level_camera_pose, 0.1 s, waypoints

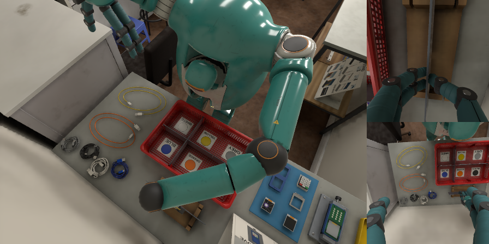R -172 307 382, 0 100 -1, 83 0 -56, 126, tips 0 -75 146, 12 74 147, -12 74 147. L -69 747 64, 6 99 9, -56 11 -82, 0, tips 0 7 144, 12 -6 146, -12 -6 146. Base. Camera 1620, -1 89 45, 100 1 0
R457577345500600499583500444126t500500500i500500500m500500500 L483687266506599509444511418000t500500500i500500500m500500500 B500500500

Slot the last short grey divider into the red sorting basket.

R457577345500600500583500444126 L483673266506600508444510418000t500472480i500525486m500523487 B499500500
